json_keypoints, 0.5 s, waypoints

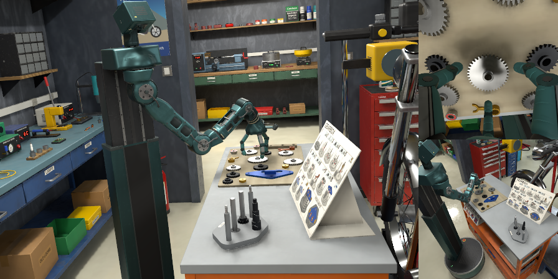R 131 521 50, 0 0 -100, 19 -98 0, 106, tips 0 -61 153, 53 31 152, -53 31 152. Base. Camera 1751 -726 633, -83 51 -24, 54 84 -9
{"arm": {"points": [131.0, 520.5, 170.4, 119.0, 582.5, 50.4, 142.9, 458.5, 50.4], "thumb": [0.0, -61.4, 152.6], "index": [52.9, 30.6, 152.1], "middle": [-53.5, 30.9, 152.4]}, "base": [0.0, 0.0, 0.000]}

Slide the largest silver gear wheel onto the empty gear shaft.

{"arm": {"points": [129.9, 519.8, 144.8, 115.8, 581.5, 24.8, 144.1, 458.2, 24.8], "thumb": [0.0, -61.7, 151.8], "index": [53.3, 30.7, 152.1], "middle": [-53.4, 30.7, 152.0]}}
